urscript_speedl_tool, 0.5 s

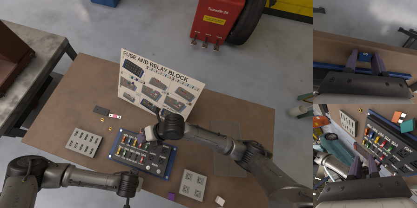R -59 638 90, -69 71 -14, 69 71 14, 19. L -108 808 -82, 0 100 0, -95 0 30, 38. Base. Head -11 69. Camera 1660, 0 93 36, 100 0 0

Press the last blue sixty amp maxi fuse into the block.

speedl(in_tool([0.000, 0.000, 0.000, 0.00, 0.00, 0.00]), a=5) # right
rq_move(204) # right
speedl(in_tool([-0.033, 0.000, 0.000, 0.00, 0.00, 0.00]), a=5) # left
rq_move(152) # left
set_base([0.000, 0.000, 0.000])
set_head([0.00, 0.00])
